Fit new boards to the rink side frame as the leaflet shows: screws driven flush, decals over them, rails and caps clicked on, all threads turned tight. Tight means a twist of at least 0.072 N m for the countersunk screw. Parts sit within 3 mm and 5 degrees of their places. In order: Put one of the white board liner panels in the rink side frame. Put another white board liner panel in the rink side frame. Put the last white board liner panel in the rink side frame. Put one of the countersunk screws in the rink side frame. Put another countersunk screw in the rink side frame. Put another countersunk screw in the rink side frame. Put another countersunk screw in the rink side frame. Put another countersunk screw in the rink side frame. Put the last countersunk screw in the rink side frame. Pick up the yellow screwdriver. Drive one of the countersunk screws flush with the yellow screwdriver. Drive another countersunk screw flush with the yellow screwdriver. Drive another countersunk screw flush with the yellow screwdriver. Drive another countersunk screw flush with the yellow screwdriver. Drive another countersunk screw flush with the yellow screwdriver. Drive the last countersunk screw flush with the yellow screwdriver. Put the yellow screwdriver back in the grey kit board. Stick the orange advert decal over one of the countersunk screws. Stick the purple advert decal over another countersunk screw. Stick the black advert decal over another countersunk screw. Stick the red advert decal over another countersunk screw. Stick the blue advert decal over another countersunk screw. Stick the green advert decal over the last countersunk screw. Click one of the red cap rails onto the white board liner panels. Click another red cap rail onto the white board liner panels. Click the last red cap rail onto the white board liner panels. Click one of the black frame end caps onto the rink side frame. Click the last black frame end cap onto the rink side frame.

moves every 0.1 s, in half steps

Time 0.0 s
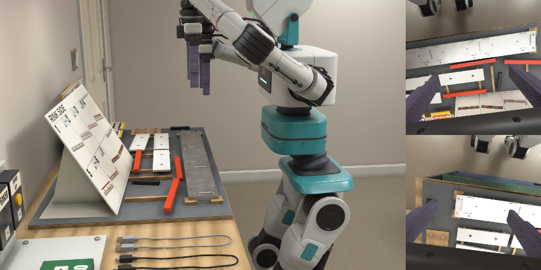C516 R498585677500600500509500400128e502551744 L489562591500600500509500400128e528528537

hold
R500494500 L500494500
R500480500e500482500 L500480500e500482500
R500464500e500464500 L500464500e500464500
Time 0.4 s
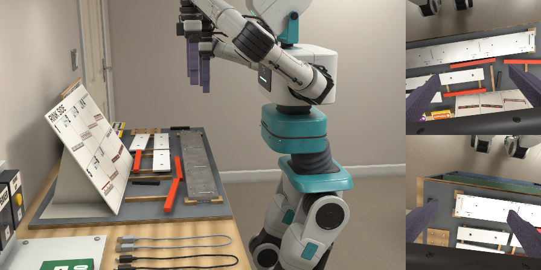C516 R497582677500600500509500400128e502549744 L489559591500600500509500400128e528527537

R500456500e500456500 L500454500e500456500
R500458500e500458500 L500456500e500458500
R500464500e500462500 L500466500e500462497
R500480500e500476503 L500482500e500476497
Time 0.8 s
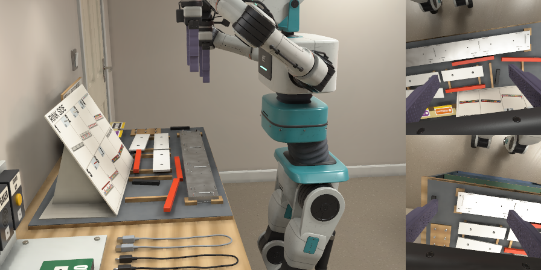C516 R498573677500600500509500400128e502540744 L489550591500600500509500400128e528518537

hold
hold
hold
hold
hold
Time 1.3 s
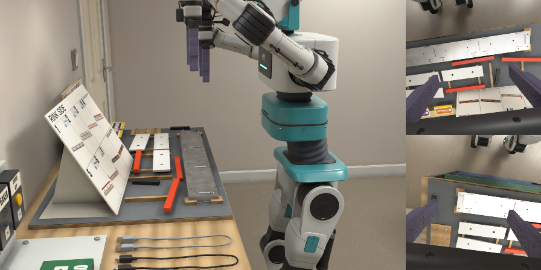C516 R498573677500600500509500400128e502539744 L489550591500600500509500400128e528517537

B499500503
B498500511
B496500521
R501500498 B493500530
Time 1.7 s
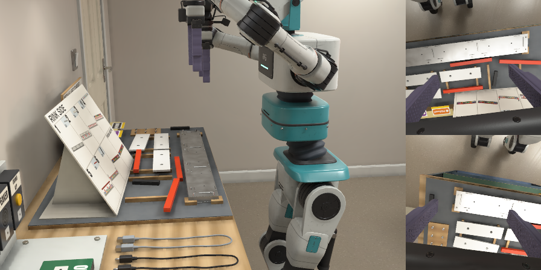C516 R497573674500600500512500401128e500539742 L491550588500600500512500401128e532517535

B491500539
R501500498 B490499548
L501500498 B488499556
L501500498 B486499562
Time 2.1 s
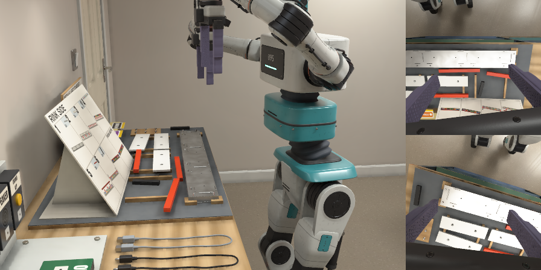C516 R498573662500600500526500403128e491539729 L504550576500600500526500403128e553517529

B485499568
R501498498 B485499573
B484499577
B483499579
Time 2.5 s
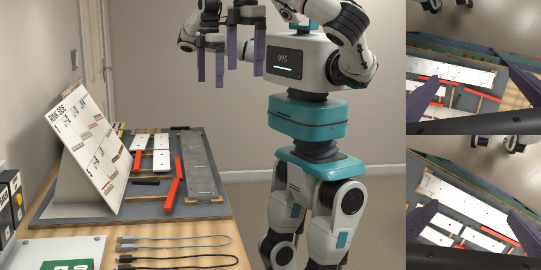C516 R503573644500600500546500411128e482539708 L528550562500600500546500411128e585517526

L503500500 B482499580
R502500501 B483499581
B483499580
B483499577
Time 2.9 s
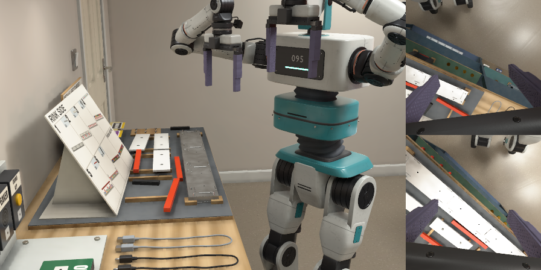C516 R514573626500600500566500425128e477539683 L558550552500600500567500425128e622517531

B484499573
B485499569
L497500500 B487499563
B488499556
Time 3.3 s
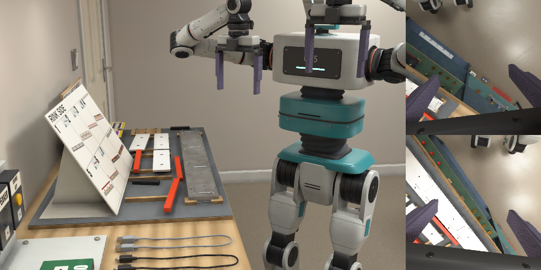C516 R526573613500600500581500441128e478539660 L585550550500600500581500441128e651517543

B490499548
R499500502 B491499540
B493500531
B495500522
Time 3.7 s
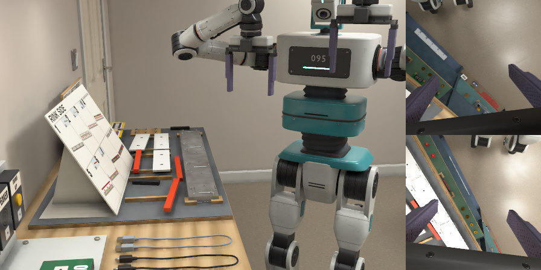C516 R534573606500600500587500451128e481539648 L600550551500600500587500452128e667517553

L498500499 B498500512
R497500500 L496500499 B502500506
B512500508
B525501517
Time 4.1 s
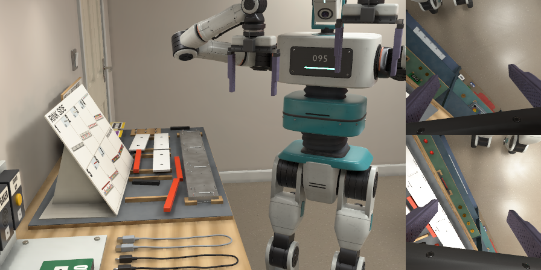C516 R535573604500600500589500454128e481539643 L603550550500600500589500454128e669517553

B539501527
L500504493 B550502535
R501502496 L501502496 B557502541
L501500498 B560502543
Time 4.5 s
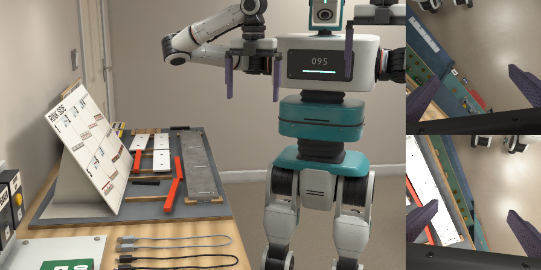C516 R532573578500600500593500463128e475539612 L605550531500600500593500463128e672517542

B560502543
B557502541
B550502536
B540502529
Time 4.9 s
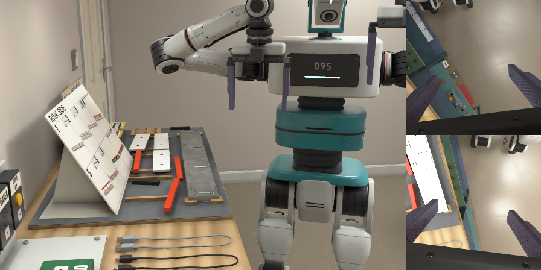C516 R533573549500600500597500474128e472539573 L610550511500600500597500474128e676517528

B528501520
B514500511
R498498506 B503500500
R498498506 L498498506 B499500489
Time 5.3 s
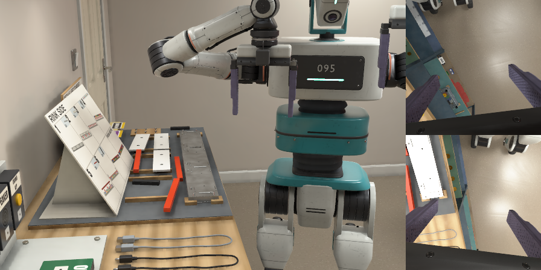C516 R534573536500600501598500479128e472539561 L614550502500600500598500479128e677517523

B499500478
L497500498 B500500468
B501500459
R499500502 B502500450
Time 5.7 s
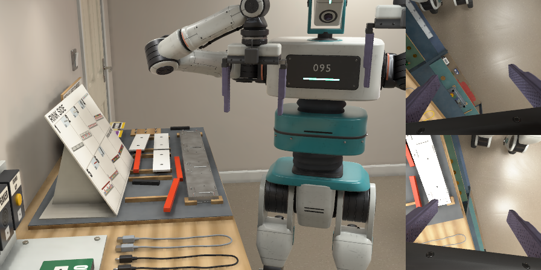C516 R528573542500600500595500470128e468539572 L603550501500600500595500470128e669517516

B501500442
L498500499 B501500435
R499500502 L497500500 B501500430
B501500426
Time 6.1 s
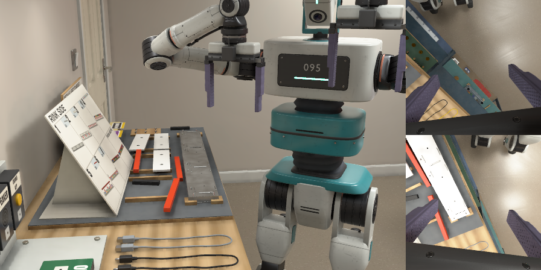C516 R516573555500600500588500452128e462539596 L582550500500600500588500452128e649517502

B501500423
B501500421
B501500420
B501500422
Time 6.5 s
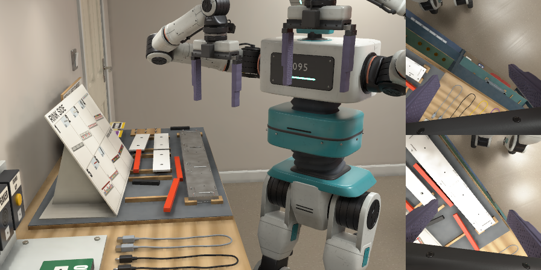C516 R506573572500600500576500435128e462539627 L559550504500600500576500435128e621517491

B501500425
R500500500 B501500429
B500500434
B500499442
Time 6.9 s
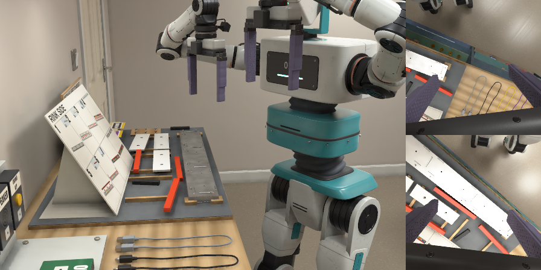C516 R499573594500600500558500418128e469539654 L534550515500600500558500418128e595517487

B501499450
L501500498 B501500458
R500500497 B500501467
B500500477
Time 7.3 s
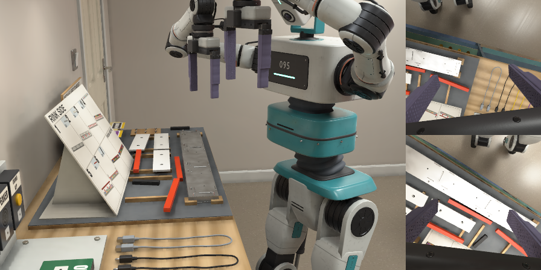C516 R497573606500600500546500411128e476539669 L521550523500600500546500411128e578517487

L503500500 B500500488
L501500498
R500500497
L501500498
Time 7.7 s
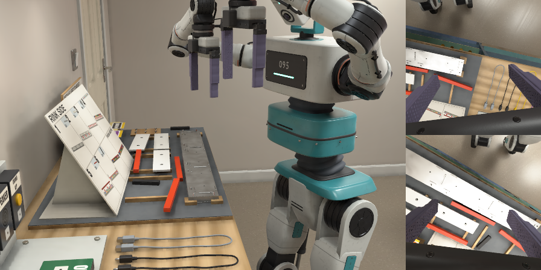C516 R497573608500600500544500410128e477539672 L520550524500600500544500410128e576517488

hold
hold
R493508500500510500460e505492511 L520518483e531502485
R486518499500524500460e507484520 L542538463e567502472
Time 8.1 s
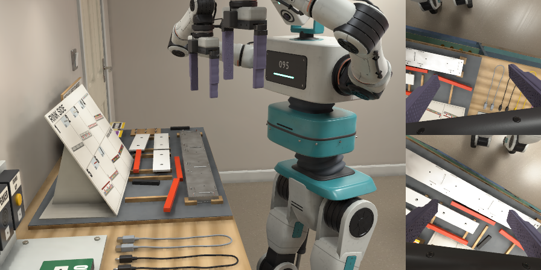C516 R496574607500600500542500409128e477538672 L521552523500600500544500410128e579517486

R478526496500536500460e512480528 L557552450e589506466
R470534498500548500500e514476532 L565560446e592520466
R461544499500560500500e510486530 L567562442e588540465
R454550499499570502460e505504524 L567562442e582554469
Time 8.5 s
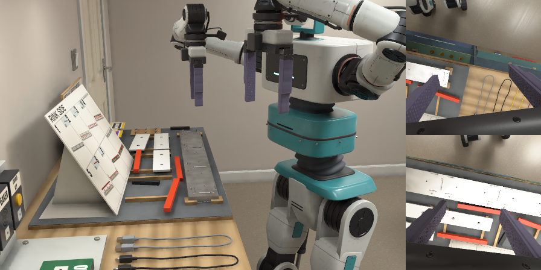C516 R490581607501600501508501400088e479534678 L535564511499600500544500410128e598522479

R450554498499576502475e501518516 L567564442e581560475
R450558498499576502500e499522512 L567562442
R450558498499576502500e499520509 L568562441
R450556498499578502500 L568562441
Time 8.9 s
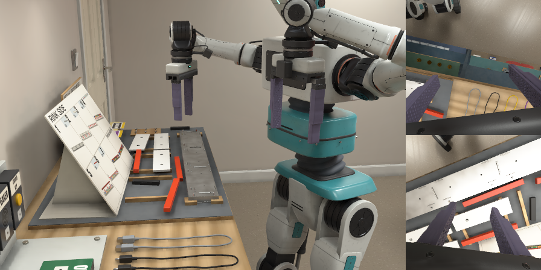C516 R480592607500600500459500409063e479539680 L548576500499600500544501410128e617536475

R450556498500578500500 L567562442
R450556498500576500500 L562560446
R452554497499574502500 L549548457
R457550498499568502500 L535532469
